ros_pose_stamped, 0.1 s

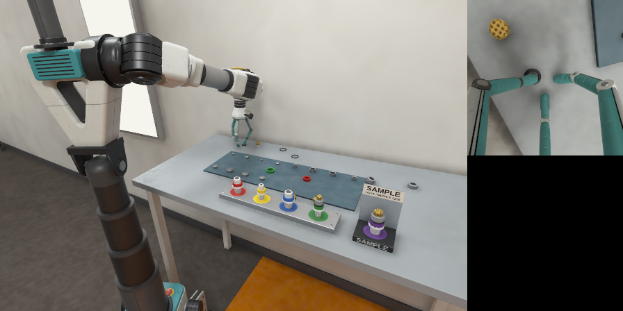R 652 -326 13, -2 7 -100, -35 93 7, 28, tips 0 -20 200, 18 11 199, -18 10 199. Base. Camera -649 -550 561, 89 18 -42, 16 -98 -8
pose: {position: {x: 0.6518, y: -0.3265, z: 0.0134}, orientation: {x: 0.179, y: -0.983, z: -0.036, w: 0.005}}
gripper: {position: 0.0283}
thumb: {thumb_x: 0.0000, thumb_y: -0.0202, thumb_z: 0.1997}
index: {index_x: 0.0181, index_y: 0.0106, index_z: 0.1994}
middle: {middle_x: -0.0178, middle_y: 0.0100, middle_z: 0.1992}
base: {forward: 0.0000, left: 0.0000, turn_left: 0.000}

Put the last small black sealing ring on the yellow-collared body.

pose: {position: {x: 0.6486, y: -0.2888, z: 0.0132}, orientation: {x: 0.180, y: -0.983, z: -0.037, w: 0.006}}
gripper: {position: 0.0284}
thumb: {thumb_x: 0.0000, thumb_y: -0.0208, thumb_z: 0.1997}
index: {index_x: 0.0181, index_y: 0.0105, index_z: 0.1995}
middle: {middle_x: -0.0180, middle_y: 0.0100, middle_z: 0.1992}
base: {forward: 0.0000, left: 0.0001, turn_left: 0.000}
